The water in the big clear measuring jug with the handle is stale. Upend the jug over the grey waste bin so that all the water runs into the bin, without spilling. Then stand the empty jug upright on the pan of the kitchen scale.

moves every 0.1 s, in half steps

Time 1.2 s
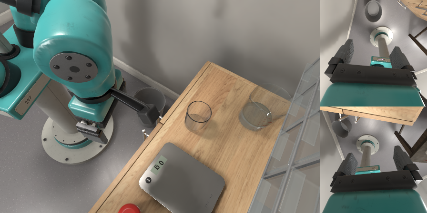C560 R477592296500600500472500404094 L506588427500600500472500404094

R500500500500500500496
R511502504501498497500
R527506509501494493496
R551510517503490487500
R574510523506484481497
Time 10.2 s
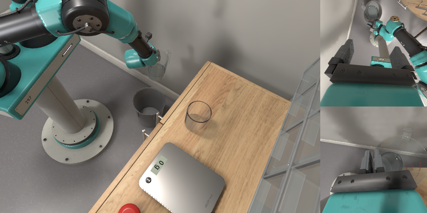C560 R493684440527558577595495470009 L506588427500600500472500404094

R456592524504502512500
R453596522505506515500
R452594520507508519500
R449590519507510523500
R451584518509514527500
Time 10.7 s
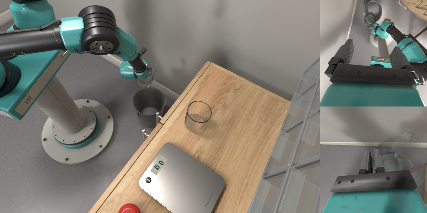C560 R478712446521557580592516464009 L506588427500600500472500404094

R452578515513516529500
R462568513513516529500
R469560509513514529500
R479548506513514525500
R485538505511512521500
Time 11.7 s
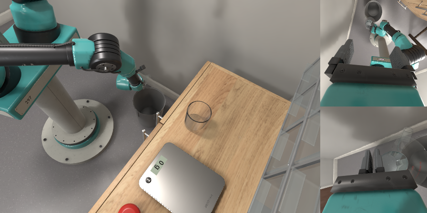C560 R469732450517550585573551455009 L506588427500600500472500404094

R500498500501500502500
R500498500
hold
R499500498502502499500
R502504499504504504500
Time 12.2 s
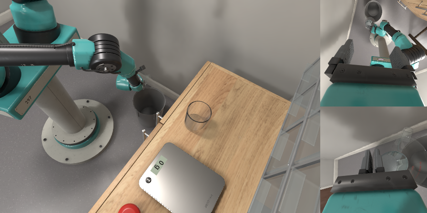C560 R469732450518549586572552455009 L506588427500600500472500404094

R506510499508506512500
R513514500512510519500
R520518499515514521500
R525518496517516525500
R529516494519516524500
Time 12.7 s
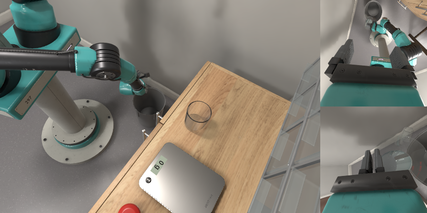C560 R474737450519540590555571456009 L506588427500600500472500404094

R527512495518514522500
R521508496517512520500
R516502496515510517500
R514500497513508513500
R510500497512508514500
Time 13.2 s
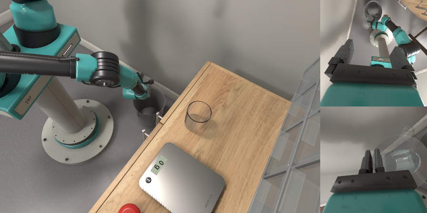C560 R479739449522531593539584463009 L506588427500600500472500404094

R508498498512506514500
R508496498513506513500
R510496497514506511500
R511494495513506512500
R510492493513506513500
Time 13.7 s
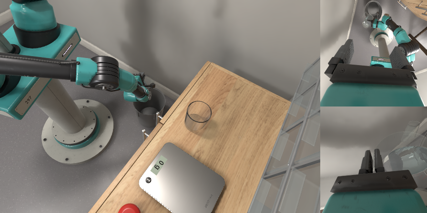C560 R481738448524523594527592471009 L506588427500600500472500404094

R510492493513506512500
R508492494513504512500
R510488493513504512500
R512486492514506511500
R515486490514506511500
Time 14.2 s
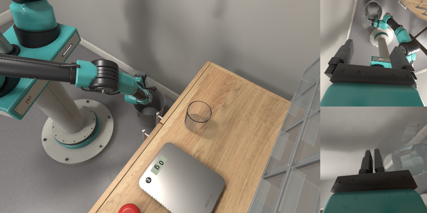C560 R484735446527515595517597480009 L506588427500600500472500404094

R512486489513506512500
R512486489513506512500
R512486489515504512500
R512486489515504512500
R512486487515506512500
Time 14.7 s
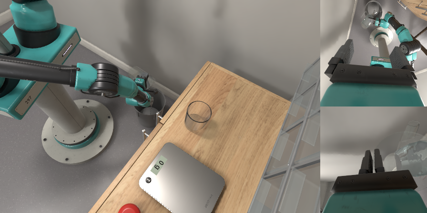C560 R487732443530505595505600493009 L506588427500600500472500404094

R513482487518506513500
R514478484523506515500
R519474479527508518500
R520474474528508520500
R524472468528508520500
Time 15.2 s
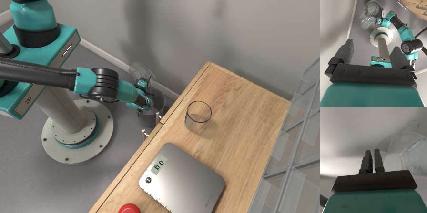C560 R492725437537489592489598516009 L506588427500600500472500404094

R525470465530508519500
R526470462531506518500
R527472460531506518500
R524472459531506518500
R522472460531506518500
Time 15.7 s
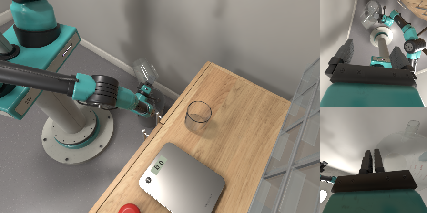C560 R499717427546471584475586543009 L506588427500600500472500404094

R519474463531504518500
R517476467531502516500
R513482473525502514500
R509488482519502511500
R504492491
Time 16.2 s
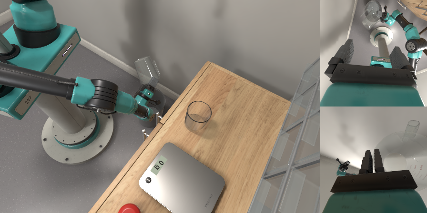C560 R503712419552460575466571562008 L506588427500600500472500404094

hold
hold
hold
hold
hold
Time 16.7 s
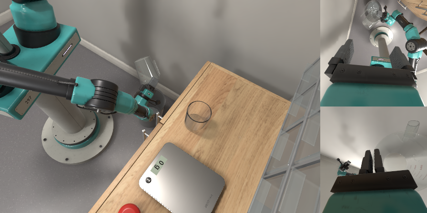C560 R503712419552460575466571562008 L506588427500600500472500404094

R496502506494498496500
R492504515486496489500
R486504525476494483500
R482502531467492479500
R477500539461490473500
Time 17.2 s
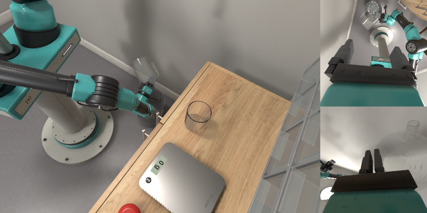C560 R499713425543470585475587543008 L506588427500600500472500404094

R473496543457486468500
R467490546456484466500
R467482541458486465500
R468472534458484465500
R472462521457484464500
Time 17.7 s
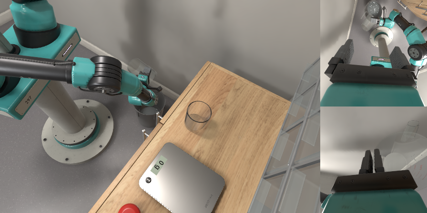C560 R491710435526495596501600505008 L506588427500600500472500404094

R484450504459484463500
R494440488460486462500
R502430472460486462500
R505420462460486462500
R508412449462486461500
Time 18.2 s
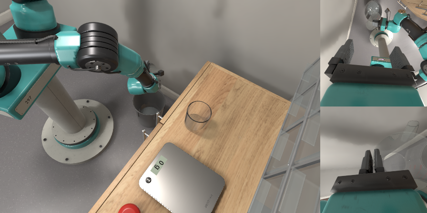C560 R490691429517528594541585467008 L506588427500600500472500404094

R508408440463486458500
R510404432465486457500
R513402428468488458500
R516400425469488457500
R513400424471490461500
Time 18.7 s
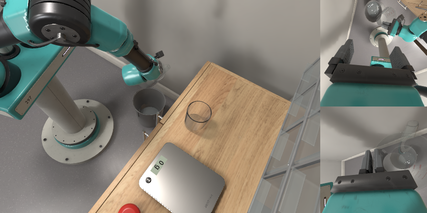C560 R492668413521548585571552453008 L506588427500600500472500404094

R513398419473490464500
R509402417476492465500
R508402415478494466500
R508402415480494470500
R508402413484496472500
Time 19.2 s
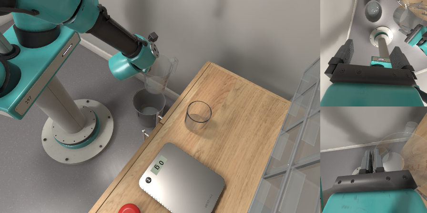C560 R494639388533558574587512452008 L506588427500600500472500404094

R505404412486498478500
R500404412490500480500
R499404409492500484500
R498412403496502488500
R500418399498504492500
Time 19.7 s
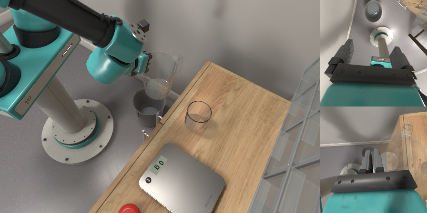C560 R494614363542558570587496451008 L506588427500600500472500404094

R500428394499506494500
R501434392500506496500
R506442389501508497500
R514450383500508500500
R526462379500510500500
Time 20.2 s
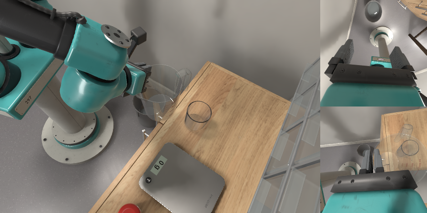C560 R495599336547557567584494446008 L506588427500600500472500404094

R535476379500510500500
R545498381500510500500
R551516384500510500500
R556530389499510498500
R557536391499510498500
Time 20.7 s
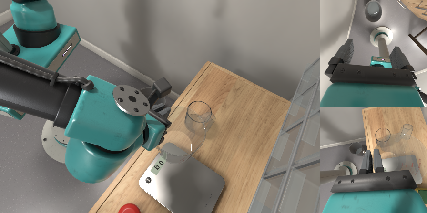C560 R507600304553557563579494439008 L506588427500600500472500404094

R558540401500510500500
R552536417500510500500
R543530438499508498500
R527520457
R514510479
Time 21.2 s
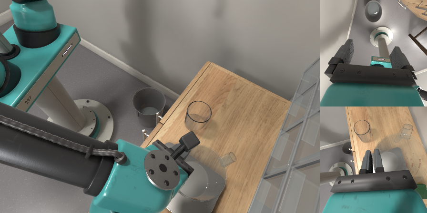C560 R519609283557557559575494434008 L506588427500600500472500404094

R504504494500502500500
hold
hold
R502512499496500502500
R501524497492500506500
